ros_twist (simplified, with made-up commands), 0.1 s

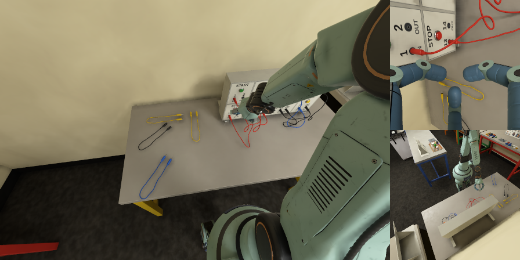R 476 -95 243, 53 -14 -84, -69 51 -52, 24, tips 0 -20 133, 17 10 133, -17 10 132. Base. Head -9 54. Camera 40 202 761, 58 -9 -81, -15 -99 0

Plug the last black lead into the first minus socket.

twist: {linear: {x: 0.000, y: 0.000, z: 0.000}, angular: {x: 0.00, y: 0.00, z: 0.00}}
gripper: {position: 0.024}
thumb: {thumb_x: 0.000, thumb_y: 0.000, thumb_z: 0.000}
index: {index_x: 0.000, index_y: 0.000, index_z: 0.000}
middle: {middle_x: 0.000, middle_y: 0.000, middle_z: 0.000}
cmd_vel: {linear: {x: 0.000, y: 0.082}, angular: {z: 0.00}}
head: {pan: 0.00, tilt: 0.00}
